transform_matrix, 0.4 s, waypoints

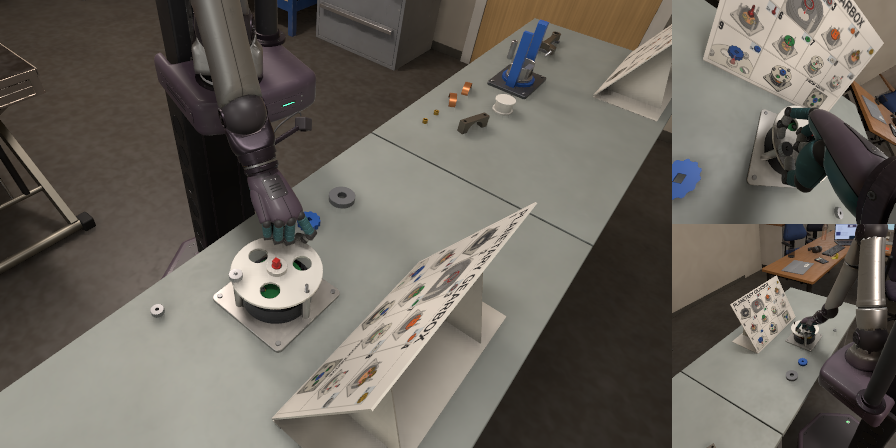R 414 -66 865, 0 0 -100, 100 0 0, 8, tips 4 31 106, 31 63 109, 6 45 70, -10 42 62, -22 41 56. Base. Camera 941 -363 1518, -56 43 -71, 56 83 7
matrix: -0.001 1.000 0.003 0.414 1.000 0.001 0.000 -0.066 0.000 0.003 -1.000 0.865; gripper: 0.008; thumb: 0.004 0.031 0.106; index: 0.031 0.063 0.109; middle: 0.006 0.045 0.070; ring: -0.010 0.042 0.062; little: -0.022 0.041 0.056
base: 0.000 0.000 0.000

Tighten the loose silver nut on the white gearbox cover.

matrix: 0.000 1.000 0.003 0.414 1.000 0.000 0.001 -0.066 0.001 0.003 -1.000 0.866; gripper: 0.000; thumb: 0.010 0.039 0.105; index: 0.025 0.054 0.107; little: -0.021 0.041 0.055
